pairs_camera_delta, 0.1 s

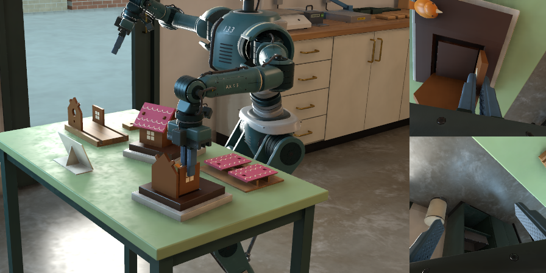R -337 -340 2395, -45 85 27, 2 32 -95, 110. L -41 85 1575, -3 95 31, 72 23 -65, 7. Base. Camera 678, 3 -95 -31

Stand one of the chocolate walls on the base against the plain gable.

L: position x=-1 y=+0 z=+0 rotation rx=+0.1 ry=+0.1 rz=-0.2 grip=-7
